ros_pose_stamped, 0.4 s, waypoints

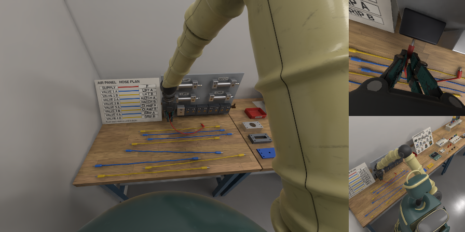R 676 92 86, 5 1 -100, 17 -98 0, 12. Head 6 43. Camera 133 8 609, 73 7 -68, 10 -100 0
pose: {position: {x: 0.6759, y: 0.0923, z: 0.0860}, orientation: {x: -0.996, y: -0.087, z: -0.026, w: 0.003}}
gripper: {position: 0.0116}
head: {pan: 0.099, tilt: 0.751}

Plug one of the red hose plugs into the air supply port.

pose: {position: {x: 0.6786, y: 0.0924, z: 0.0863}, orientation: {x: -0.996, y: -0.087, z: -0.026, w: 0.003}}
gripper: {position: 0.0004}
head: {pan: 0.096, tilt: 0.749}
